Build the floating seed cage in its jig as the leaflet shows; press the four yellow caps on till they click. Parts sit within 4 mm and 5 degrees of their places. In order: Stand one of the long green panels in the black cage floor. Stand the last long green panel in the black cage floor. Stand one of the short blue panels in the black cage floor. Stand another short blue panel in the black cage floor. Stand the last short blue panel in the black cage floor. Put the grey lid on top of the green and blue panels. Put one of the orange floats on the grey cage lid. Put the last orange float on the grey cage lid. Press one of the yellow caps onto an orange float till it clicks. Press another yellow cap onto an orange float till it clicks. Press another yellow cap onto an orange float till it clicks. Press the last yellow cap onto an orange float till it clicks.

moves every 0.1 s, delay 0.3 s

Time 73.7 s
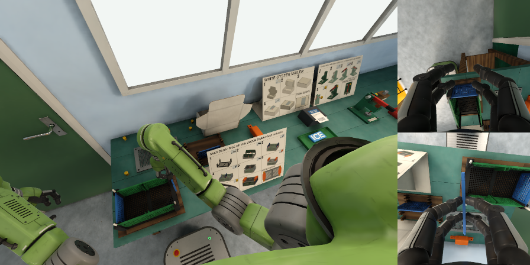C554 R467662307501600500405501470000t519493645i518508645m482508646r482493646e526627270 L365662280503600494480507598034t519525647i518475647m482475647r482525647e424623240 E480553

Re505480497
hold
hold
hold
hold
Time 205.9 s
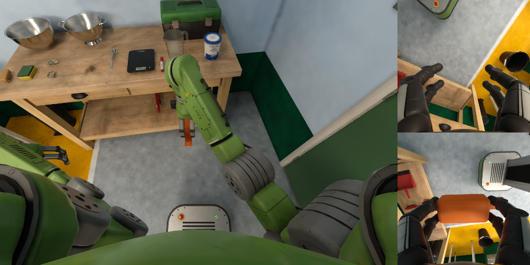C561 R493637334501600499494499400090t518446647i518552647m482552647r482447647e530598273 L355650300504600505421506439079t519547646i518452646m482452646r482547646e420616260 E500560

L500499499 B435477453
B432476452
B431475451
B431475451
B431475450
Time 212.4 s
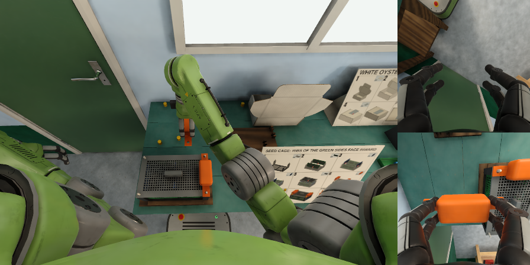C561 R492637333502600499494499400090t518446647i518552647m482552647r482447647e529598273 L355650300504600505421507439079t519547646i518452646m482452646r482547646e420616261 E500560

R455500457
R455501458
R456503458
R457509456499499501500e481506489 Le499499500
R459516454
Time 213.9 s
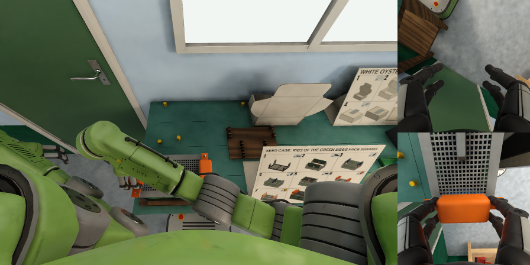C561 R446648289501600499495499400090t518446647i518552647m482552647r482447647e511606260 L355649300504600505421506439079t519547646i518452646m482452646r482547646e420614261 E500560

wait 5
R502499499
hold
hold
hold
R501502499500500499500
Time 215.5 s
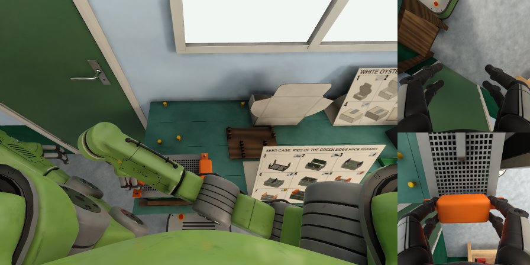C561 R446651289502600499496499400090t518446647i518552647m482552647r482447647e511608260 L355650301504600505421507439079t519547646i518452646m482452646r482547646e420614261 E500560

R502507499
hold
hold
Rt500516501i500470498m500470498r500533498
Rt500506501i500490501m500490501r500511501
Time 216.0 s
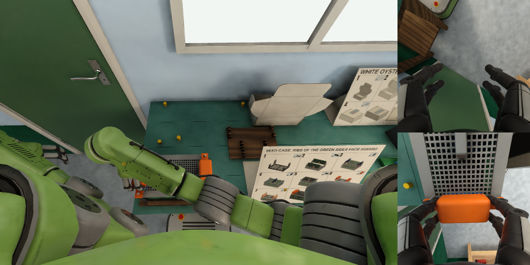C561 R446656289502600499495499400090t518446647i518552647m482552647r482447647e512610260 L355649301504600505421506439079t519547646i518452646m482452646r482547646e420614261 E500560

Rt500499500i500501500m500501500r500499500
Rt500499500i500501500m500501500r500499500
Rt500498500i500502500m500502500r500499500
R501501499t500498500i500502500m500502500r500498500
Rt500494499i500505500m500505500r500495500
Rt500490499i500511500m500511500r500488500
Rt500490500i500513500m500513500r500487500
Rt500492500r500492500
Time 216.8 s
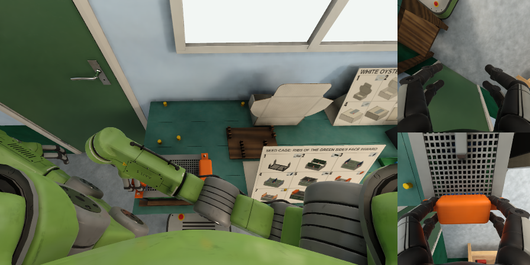C561 R446656289502600499495499400098t518442647i518556647m482556647r482443647e512611260 L355649301504600505421506439079t519547646i518452646m482452646r482547646e420614261 E500560

hold
hold
hold
hold
hold
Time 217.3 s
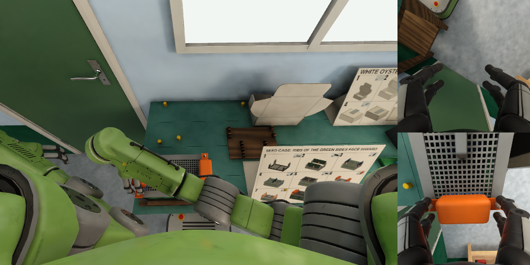C561 R446656289502600499495499400123t518431647i518569647m482569647r482431647e512611260 L355649301504600505421507439079t519547646i518452646m482452646r482547646e420614261 E500560

hold
R501494499
R502486500
R502476501
R504470504500502500500
R508476515500507500500
R514488528500511500500
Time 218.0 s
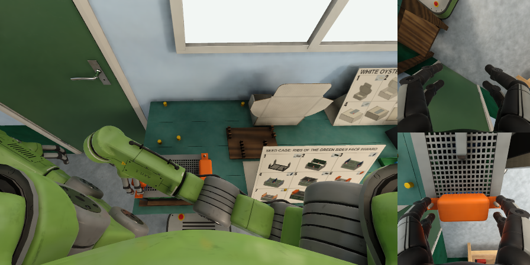C561 R447652290502600499495499400123t518431647i518569647m482569647r482431647e512608260 L355650301504600505421507439079t519547646i518452646m482452646r482547646e420614261 E500560

R519496540500516500500
R523498548500519500500
R525500551500520500500
R526501552501520500500
R526502552501520500500
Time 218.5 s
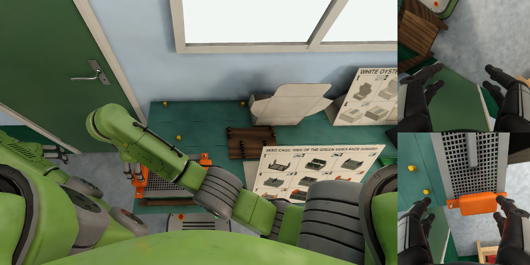C561 R453644303501600499476499403123t518431647i518569647m482569647r482431647e513604268 L355649301504600505421507439079t519547646i518452646m482452646r482547646e420614262 E500560

R525505551501520500500
R525517551501520500500
R525529550501519500500
R520538540501515500500e504514520
R514541526501510500500
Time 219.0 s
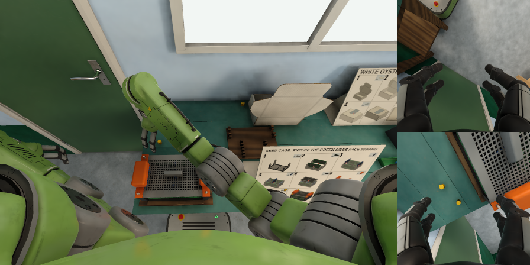C561 R465646331501600498442499418123t518431647i518569647m482569647r482431647e515605282 L355649300504600505421506439079t519547646i518452646m482452646r482547646e420614261 E500560

R508541511502506501500
R503537502502502501500
R501528498
R500516498
R500506499
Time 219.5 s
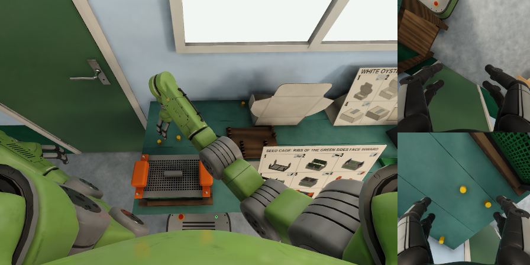C561 R472666346501600498426499433123t518431647i518569647m482569647r482431647e517613288 L355649300504600505421506439079t519547646i518452646m482452646r482547646e420614261 E500560

hold
hold
hold
hold
hold
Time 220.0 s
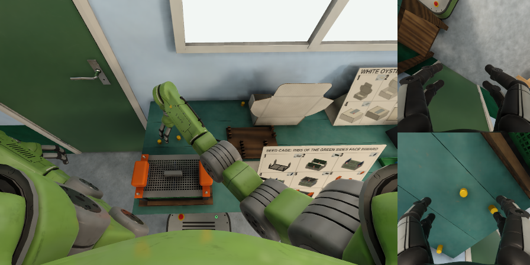C561 R472673346500600498426499432123t518431647i518569647m482569647r482431647e517615288 L355649300504600505421506439079t519547646i518452646m482452646r482547646e420614261 E500560

hold
R501500499t500506500i500495500m500495500r500504500
R500500499t500512500i500489500m500490500r500510500
R500500499t500512500i500489500m500489500r500510500
R501501499t500508499i500489499m500490499r500510499
R501504499t500505499i500489499m500489499r500510499
R502508499t500504500i500489500m500489500r500510500
R501512498t500505500i500487500m500488500r500512500
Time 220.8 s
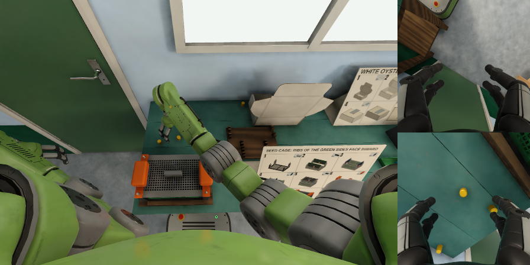C561 R472673346500600498426499432098t518443647i518557647m482558647r482442647e517615288 L355649300504600505421506439079t519547646i518452646m482452646r482547646e420614261 E500560

R501514498t500507500i500487500m500487500r500512500
R501513499t500508500i500488500m500488500r500511500
R502513500t500508500i500488500m500488500r500512500
R502513500t500508500i500488500m500488500r500512500
R501513499t500508500i500490500m500489500r500512500
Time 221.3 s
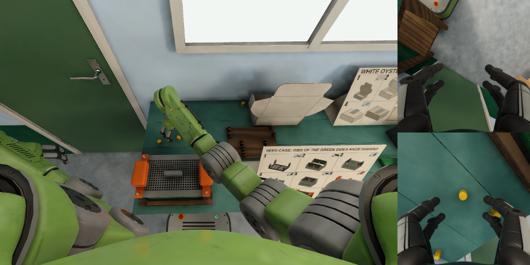C561 R472679346501600498426499432075t518450646i518541646m482542646r482457647e517617287 L355649300504600505421506439079t519547646i518452646m482452646r482547646e420614261 E500560

R500509499t500510500i500495500m500495500r500505500
R501504499t500512500i500497500m500496500r500505500
Rt500512500
Rt500504499i500490498m500490498r500511498
Rt500501500i500499500m500499500r500501500
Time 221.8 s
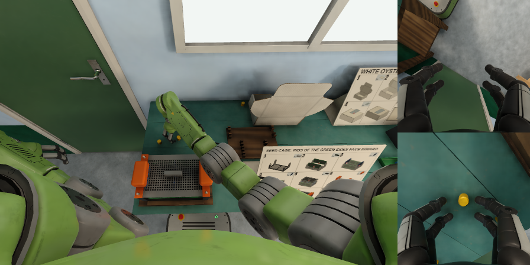C561 R472685346500600498426499432049t518464646i518528646m482528647r482471647e517619288 L355649300504600505421506439079t519547646i518452646m482452646r482547646e420614261 E500560

Rt500503499i500496499m500496499r500504499
Rt500501501i500500501m500500501r500501501
Rt500507501i500494501m500493501r500507501
Rt500510501i500490501m500490501r500511501
Rt500512500i500490500m500490500r500505500
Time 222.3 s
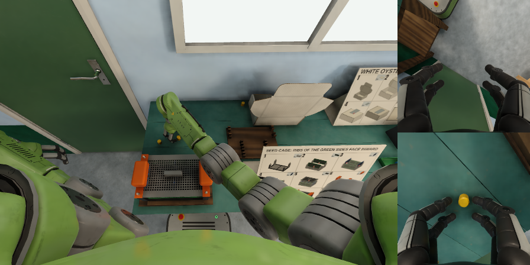C561 R472686346500600498426499432034t518473646i518523646m482523646r482477646e517619287 L355649300504600505421506439079t519547646i518452646m482452646r482547646e420614261 E500560

Rt500506500i500494500m500494500r500506500
Rt500506500i500497500m500497500
Rt500508497i500488496m500490496r500512496
Rt500515493i500478489m500480490r500522489
R501498499t500516492i500474487m500479489r500522488
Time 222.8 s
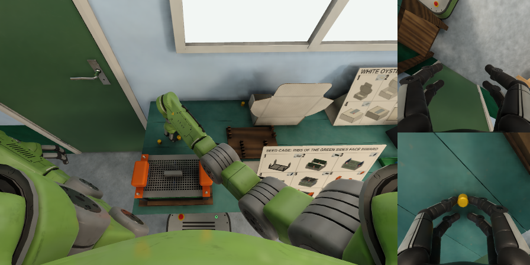C561 R472686346500600498426499432017t518483647i518515647m482513647r482486647e517619287 L355649300504600505421506439079t519547646i518452646m482452646r482547646e420614261 E500560

R501492499t500512494i500480490m500488494r500512494
R500483497i500482492m500490495r500510495
R495467493501504500500t500512495
R489454485500509500500t500514494i500480491m500488494r500512494
R477448470500518500500t500515494i500478490m500486493r500514493
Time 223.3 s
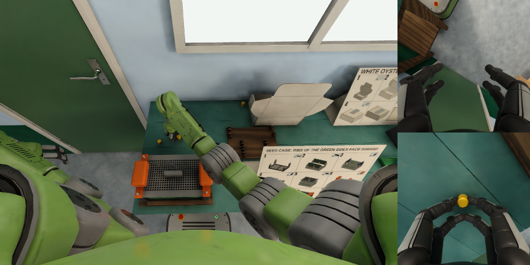C561 R472682346500600499426499432013t518484646i518513646m482506643r482495643e517618287 L355649300504600505421506439079t519547646i518452646m482452646r482547646e420614261 E500560

R466448457500526500500
R461448449499531499500
R460451447499532499500
R461467450499531500500e478483484
R466484455499528500500e481489485
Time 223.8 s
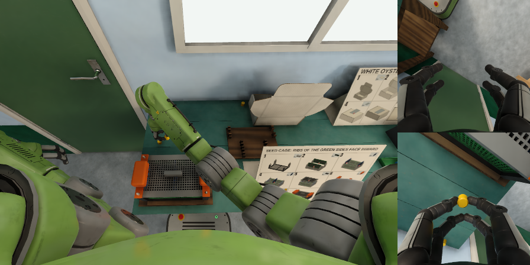C561 R455653326500600500405500469013t518484646i518513646m482506643r482495643e511612280 L355649300504600505421507439079t519547646i518452646m482452646r482547646e420614261 E500560

R479499469499519500500e489497489
R492508485499509501500
R499507494499503501500
Rt500514494i500479490m500487494r500513494
hold
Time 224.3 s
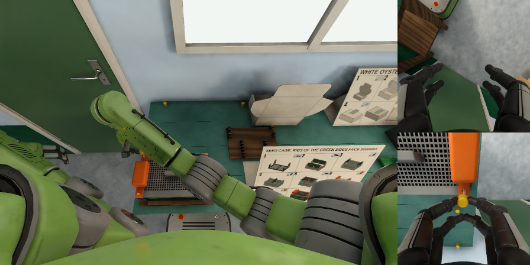C561 R441650311500600500400500504013t518484646i518513646m482506643r482495643e505609273 L355650301504600505421507439079t519547646i518452646m482452646r482547646e421614261 E500560

hold
hold
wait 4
R501503499i500480491m500488494r500512494
R501507499
R501511499
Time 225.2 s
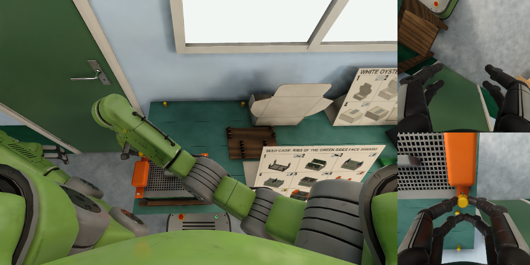C561 R441650310499600499400499504013t518484646i518513646m482506644r482495644e505610273 L355650300504600505421506439079t519547646i518452646m482452646r482547646e420614261 E500560

R502513498
R502513499
R502511499
R502511499
R502512499
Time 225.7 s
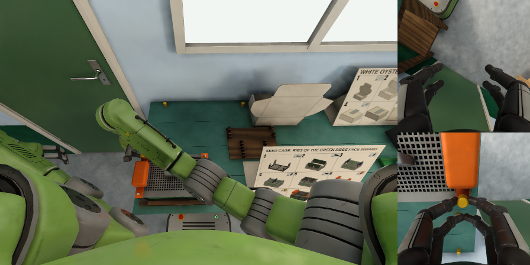C561 R441657310499600499400499504013t518484646i518513646m482506644r482494644e505614272 L355650300504600505421507439079t519547646i518452646m482452646r482547646e420614261 E500560

R502511499m500487493r500513493
Rt500515494i500478490m500486492r500515492
R502505499t500517493i500476489m500483491r500517491
R503500499t500518492r500517490
R503497499i500476488
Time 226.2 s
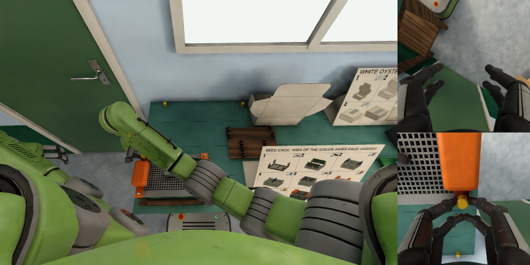C561 R440658311498600499400499504012t519484646i518512645m482505643r482495644e505615273 L355650301504600505421507439079t519547646i518452646m482452646r482547646e420615262 E500560

R502495499501500500500
R502495499
R502495499
Rt500516492i500476488m500484491r500516491
hold
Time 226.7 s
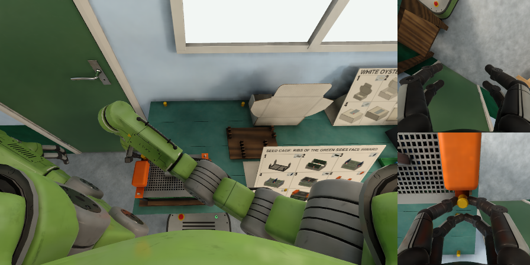C561 R441657310499600499400499504013t519484646i518513646m482505643r482495643e506614272 L355650300504600505421507439079t519547646i518452646m482452646r482547646e421614261 E500560

hold
R501500499t500512495i500482492m500488494r500512494
R501502499t500504499i500494498m500496498r500504498
Rt500499500i500501500m500501500r500499500
Rt500499500m500501500r500499500
Rt500499500i500502500m500502500r500499500
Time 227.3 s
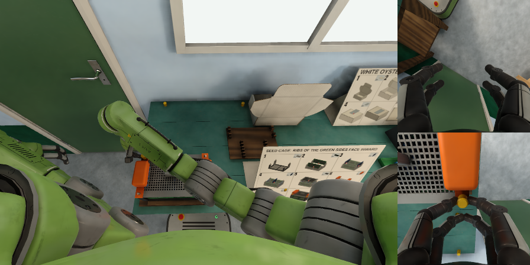C561 R441657310499600499400499504013t519484646i518513646m482505643r482495643e506615272 L355650300504600505421507439079t519547646i518452646m482452646r482547646e420614261 E500560

Rt500498500i500502500m500502500r500498500
Rt500494500i500506500m500508501r500492501
Rt500491500i500510500m500514502r500485502
Rt500494500i500508500m500514502r500485502
Rt500498500m500511502
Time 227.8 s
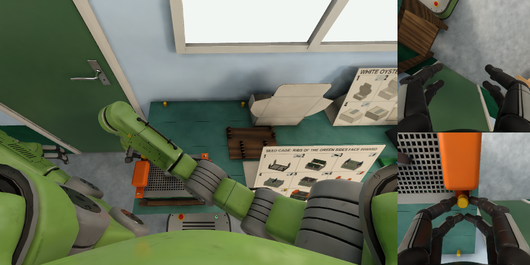C561 R441657310499600499400499504023t519479646i518518646m482511644r482489644e506615272 L355650300504600505421506439079t519547646i518452646m482452646r482547646e420614261 E500560

Rr500494501
Rm500504501
hold
Rr500499500
R501497499t500497500i500504500m500504500r500496500 Lt500495500i500504500m500504500r500496500
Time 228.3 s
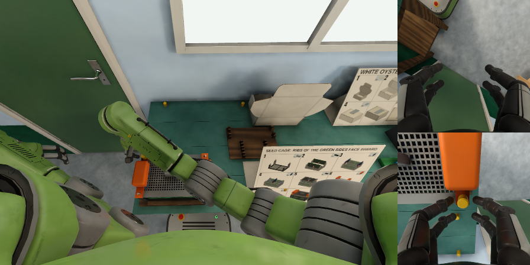C561 R441657310499600499400499504034t519475647i518525646m482525647r482475646e506615272 L355650300504600505421507439079t519547646i518452646m482452646r482547646e420614261 E500560

R501489499t500491500i500509500m500509500r500490500 Lt500490500i500509500m500510500r500490500
R501481499t500486500i500515500m500514500r500486500 Lt500487500i500512500m500513500r500487500
R501478502t500483500i500518500m500517500r500482500 Lt500488500i500512500m500512500r500488500
R504480508t500482500i500519500m500519500r500481500 L502499500t500489500i500512500m500512500r500488500
R508487521t500482500i500519500m500519500r500481500 L505499504t500500501i500502500m500502500r500499500
R514495534501500500500t500482500i500519500m500519500r500481500 L510499510500502500500t500493499i500511498m500512498r500489498
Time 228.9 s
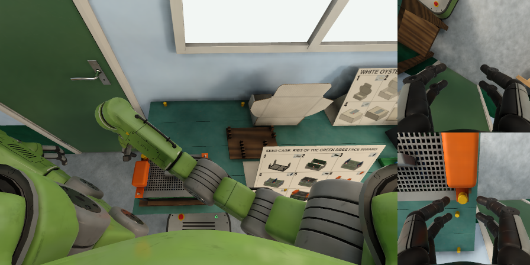C561 R441651311499600499400499504060t519462647i518538646m482537647r482463647e505611273 L355650300504600505421507439056t518535646i518463646m482463646r482536646e420614261 E500560

R520498544t500481500i500519500m500519500r500481500e501498511 L521499522501504500500t500498500i500502500m500502500r500498500e510495504
R525499549502500500500t500482500i500519500m500519500r500481500e505493524 L533499534502506500500t500495500i500504500m500504500r500496500
R527500551t500490500m500514499 L540499541502507500500t500496499i500506499m500506499r500494499
R528502550502500500500t500495500 L542499543502507500500t500486496i500520494m500520494r500480494
R529502548t500496500i500502500r500498500 L542500544502507500500t500498500i500503500m500502500r500498500
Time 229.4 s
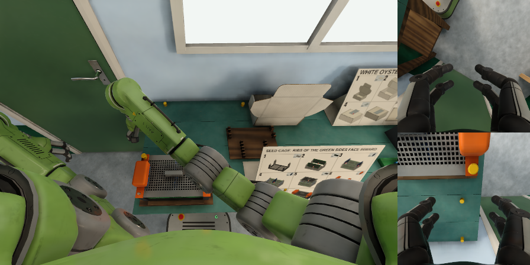C561 R451649333499600501400499504124t519430647i518570647m482570647r482430647e506608282 L366650312505600506417507445040t519527646i518472646m482472646r482528646e425614263 E500560

R531502546502500500500t500498500 L542500544502508500500t500493499i500510498m500510498r500491498
R533503544 L542499544502508500500t500508503i500490504m500489504r500510504
R534505541503500500500 L541498545502507500500
R535507537 L541498544503507500500
R537508534502500501500 L542499544503508500500r500504501
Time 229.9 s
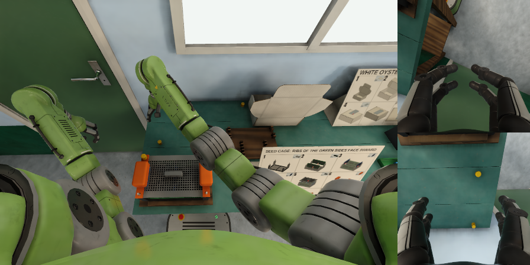C561 R465651356499600502400499504126t519426647i518574647m482574647r482426647e511604296 L386651334505600507411507456021t518520645i518483644m482483644r482518644e431617271 E500560

R540508531502500501500 L542499543503508500500m500499500
R542509529502500500500 L542500543503507500500
R544510528502500500500 L542505543503507500500
R546511526502500500500 L542511543503508500500
R547512524502500500500 L540518543503508501500
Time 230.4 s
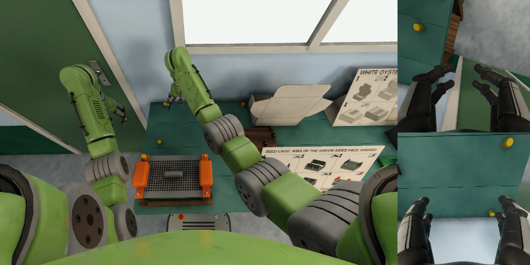C561 R487656376499600505400499504126t519426647i518574647m482574646r482426647e520603305 L411651361505599510405508470036t519527647i518474647m482474647r482526647e436617284 E500560

R548513521502500500500 L539524543503507501500
R549514519502501500500 L539527543503507500500
R551517517502501500500 L539527543503508500500
R553518514502500500500 L539525542503508501500
R555519511502500499500 L538523539504507501500
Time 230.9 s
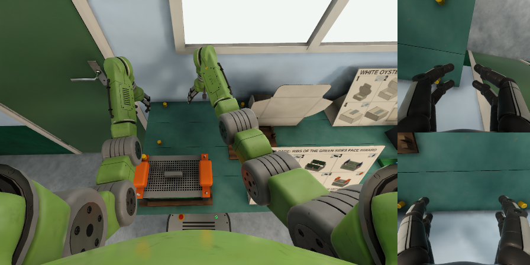C561 R510663388499600507400498504126t519426647i518574647m482574646r482426647e532603311 L431662382506599511402508483036t519527647i518474647m482474647r482526647e443618299 E500560

R557520508502500499500 L531520531504505500500
R556519506502500500500 L521516521503503500500
R551518503502500500500 L510510510502502500500
R542515500 L503505502
R527510499
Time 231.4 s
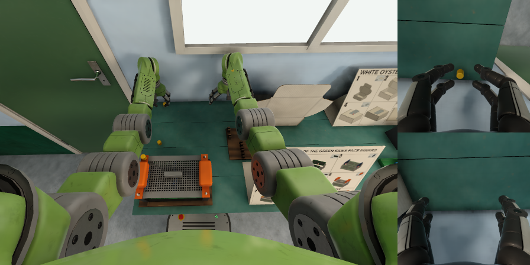C561 R539674394499600509400498504126t519426647i518574647m482574646r482426647e545605313 L449675401506599513400507494036t519527647i518474647m482474647r482526647e450607313 E500560

R513504499
L498499498501500500500
R501499498
R500499498501500500500
hold
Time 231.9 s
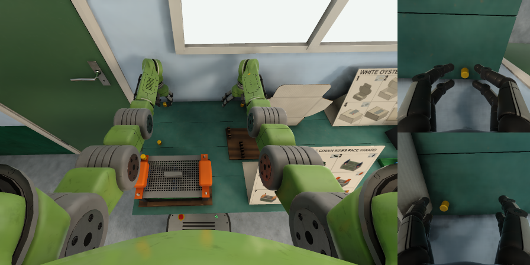C561 R552679395499599510400499504126t519426647i518574647m482574646r482426647e551605314 L450676402506599514400507495036t519527647i518474647m482474647r482526647e450606314 E500560

hold
hold
L500499498
hold
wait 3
R500498497
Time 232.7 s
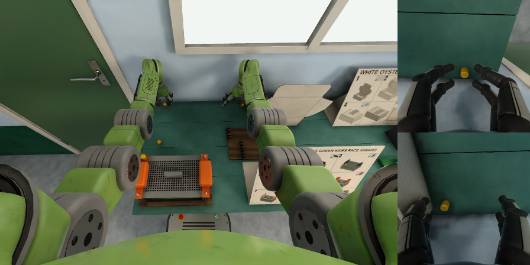C561 R553680395499599511400498504126t519426647i518574647m482574646r482426647e552606314 L449676402506599514400507495036t519527647i518474647m482474647r482526647e450607314 E500560

R499498497 L500498496
R499498497
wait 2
L500499498
R500499498
R499501497
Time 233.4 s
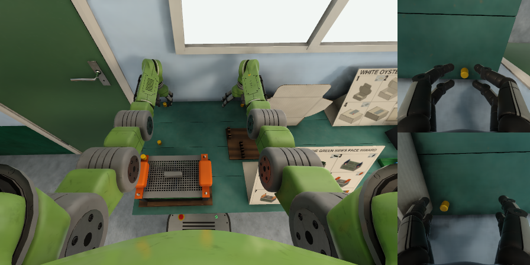C561 R552679395499599511400498504126t519426647i518574647m482574646r482426647e551606313 L450676402506599515400507495036t519527647i518474647m482474647r482526647e450607313 E500560

R498504497
R498509497
R499512498
R499513498
R499511499
R498507498
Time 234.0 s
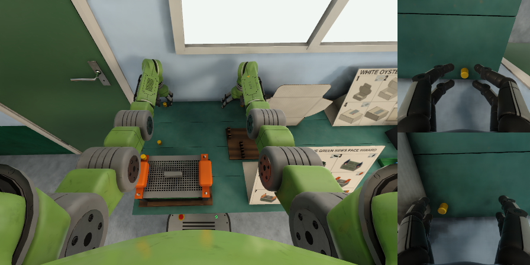C561 R552684395499599511400498504126t519426647i518574647m482574646r482426647e551606314 L450676402506599515400507495036t519527647i518474647m482474647r482526647e450607313 E500560

R496502497
R492500496
R489499496
R489498497
R488498497
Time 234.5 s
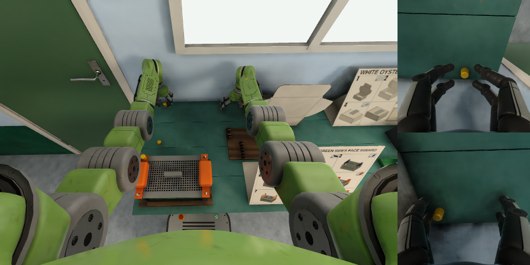C561 R550687395499599511400498504126t519426647i518574647m482574646r482426647e550605315 L450676402506599515400507495036t519527647i518474647m482474647r482526647e450607313 E500560

R488498497
R489498497
R490499498
R493499498
R498497498
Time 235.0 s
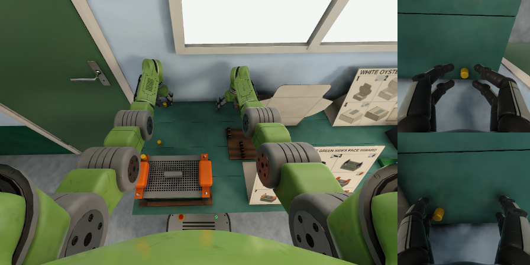C561 R543687395499599511400499504126t519426647i518574647m482574646r482426647e547606315 L450676402506599514400507495036t519527647i518474647m482474647r482526647e450607313 E500560

R503495497
R504488497
R502482498
R501482497
R500485497
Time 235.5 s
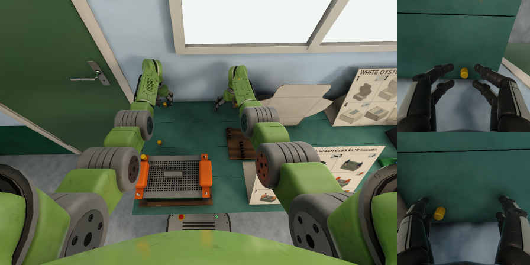C561 R542685395499599511400499504126t519426647i518574647m482574646r482426647e547606314 L450676402506599514400507495036t519527647i518474647m482474647r482526647e450607313 E500560

hold
R500496498
hold
hold
R500499498
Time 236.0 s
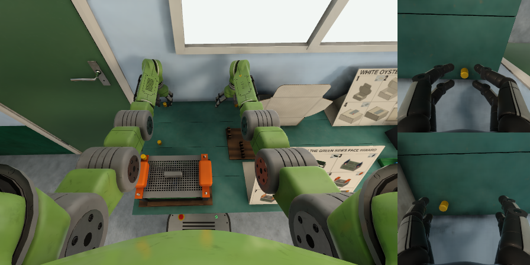C561 R543680395499599511400499504126t519426647i518574647m482574646r482426647e547607313 L450676402506599514400507495036t519527647i518474647m482474647r482526647e450607313 E500560

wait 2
Rt500505500i500494500m500494500r500506500
R501499499t500511500i500489500m500489500r500511500
Rt500511500i500488500m500488500r500511500
Rt500509499i500489499m500489499r500510499
Rt500506500i500489500m500489500r500510500
Rt500505500i500489500m500488500r500511500
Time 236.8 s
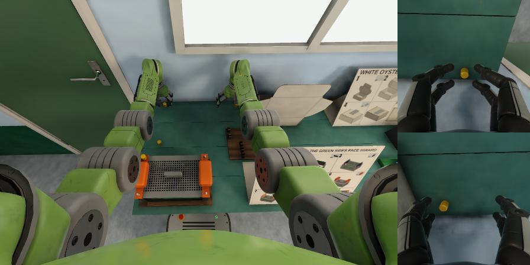C561 R543679395499599511400498504109t519437647i518563647m482562647r482437647e547606313 L450676402506599514400507495036t519527647i518474647m482474647r482526647e450607313 E500560

Rt500506500i500488500m500487500r500511500
Rt500507500i500488500m500488500r500511500
Rt500507500i500488500m500488500r500511500
Rt500508500i500488500m500488500r500511500
Rt500508500i500488500m500488500r500511500
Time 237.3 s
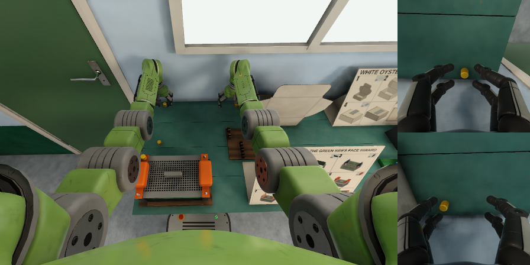C561 R543680395499599511400498504083t519447647i518546647m482545646r482453647e547606313 L450676402506599515400507495036t519527647i518474647m482474647r482526647e450607313 E500560

Rt500509500i500488500m500488500r500512500
Rt500509500i500489500m500490500r500512500
Rt500510500i500495500m500495500r500505500
Rt500511500i500496500m500496500r500506500
Rt500512500m500498500
